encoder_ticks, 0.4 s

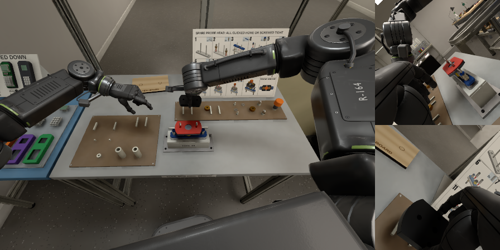R joints 103 34 -117 106 55 -69 100, 564 -131 98, 1 0 -100, 96 -27 1, 33, tips 13 7 105, 14 70 105, 6 36 53, -8 34 48, -17 32 45. L joints 78 34 -85 71 144 -74 -87, 518 61 133, -15 -40 -90, 32 84 -43, 46, tips 12 1 103, 13 -79 103, 5 -36 62, -8 -33 55, -18 -32 50. Torso joints 739. Base. Head -13 53. Camera 127 -17 534, 58 -14 -80, -23 -97 0
3223,2429,712,3253,2676,1262,3182,33,13,7,105,14,70,105,6,36,53,-8,34,48,-17,32,45,2940,2440,1079,2861,3687,1212,1060,46,12,1,103,13,-79,103,5,-36,62,-8,-33,55,-18,-32,50,739,0,0,2048,1899,2655

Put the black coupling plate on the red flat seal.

3422,2418,671,3480,2796,1206,3302,18,16,39,98,16,41,98,6,36,53,-8,35,48,-17,32,46,2940,2440,1079,2861,3687,1212,1060,46,12,1,102,13,-79,103,5,-36,62,-8,-33,54,-18,-32,50,739,0,0,2048,1900,2654
